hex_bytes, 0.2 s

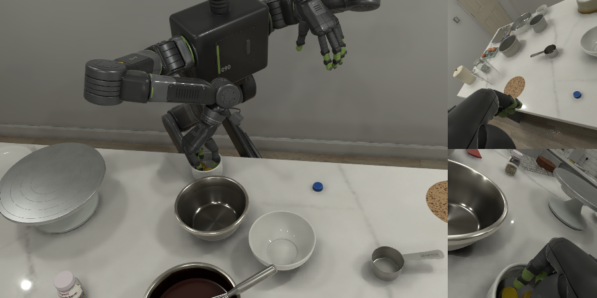R -151 856 848, 3 99 -16, -88 -5 -48, 22, tips 18 10 124, 17 52 126, 5 40 64, -10 38 59, -22 38 54. L 167 602 970, 0 100 0, -56 0 83, 96, tips 15 12 123, 21 -106 124, 4 -106 125, -13 -107 122, -28 -104 102. Camera 884, -7 68 73, 99 11 0

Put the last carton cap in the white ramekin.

8128097B5800800800C66800800800800800800800800800800800800800800800800800800800800800000800800800800800800800800800800800800800800800
